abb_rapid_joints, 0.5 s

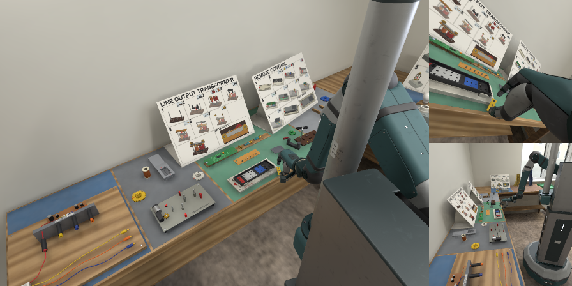R joints -89 53 117 -50 8, 48 583 42, -8 40 -91, 12 91 39, 17, tips 15 24 124, 15 69 126, 7 43 75. Torso joints 646. Base. Camera -348 -120 785, 15 78 -61, 97 -23 -6
MoveAbsJ [-89.3,52.6,116.7,-49.8,8.0], vmax, fine, tool0;
g_MoveTo 17.2;
Set_thumb [14.7,23.9,124.5];
Set_index [14.8,68.9,125.7];
Set_middle [6.6,43.3,74.5];
Set_torso [646.4];
Set_base [0.0,0.0,0.0];

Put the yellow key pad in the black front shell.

MoveAbsJ [-89.1,56.1,113.5,-50.6,8.2], vmax, fine, tool0;
g_MoveTo 14.7;
Set_thumb [14.7,25.9,124.5];
Set_index [14.6,68.6,125.7];
Set_middle [6.6,43.3,74.6];
Set_base [-0.3,0.0,0.0];
